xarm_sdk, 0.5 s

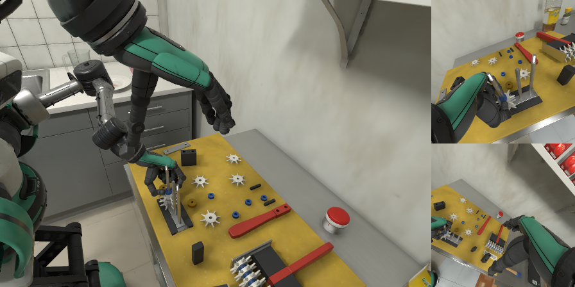R 394 -303 434, 0 0 -100, 100 0 0, 96, tips 15 -12 123, 21 106 124, 4 106 125, -13 107 122, -28 104 102. L 428 -125 106, 0 -37 -93, -100 0 0, 8, tips 18 -30 106, 18 -63 108, 7 -44 66, -10 -42 58, -21 -41 53. Base. Camera 299 -564 613, 42 69 -59, 87 -49 6
right.set_servo_cartesian([394.4, -302.6, 434.2, -179.9, 0.0, 89.9])
right.set_gripper_position(850)
right.move_thumb(14.9, -12.0, 123.1)
right.move_index(21.1, 105.6, 124.2)
right.move_middle(3.9, 106.2, 125.3)
right.move_ring(-12.6, 106.7, 121.6)
right.move_little(-28.2, 104.4, 102.2)
left.set_servo_cartesian([427.6, -125.2, 106.5, 180.0, -21.8, -90.2])
left.set_gripper_position(71)
left.move_thumb(18.2, -30.5, 106.2)
left.move_index(18.2, -62.5, 108.0)
left.move_middle(6.7, -44.4, 66.0)
left.move_ring(-9.8, -41.8, 58.4)
left.move_little(-21.2, -40.7, 53.1)
base.move(0.0, 0.0, 0.0)

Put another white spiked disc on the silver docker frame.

right.set_servo_cartesian([394.5, -302.3, 434.3, -180.0, 0.0, 89.9])
left.set_servo_cartesian([465.4, -100.9, 127.4, 179.9, -21.8, -95.7])
left.set_gripper_position(240)
left.move_thumb(15.4, -17.4, 106.3)
left.move_index(15.9, -77.4, 107.3)
left.move_middle(6.7, -44.4, 71.2)
left.move_ring(-9.7, -41.7, 62.7)
left.move_little(-21.2, -39.7, 55.1)
base.move(0.1, 0.0, 0.0)
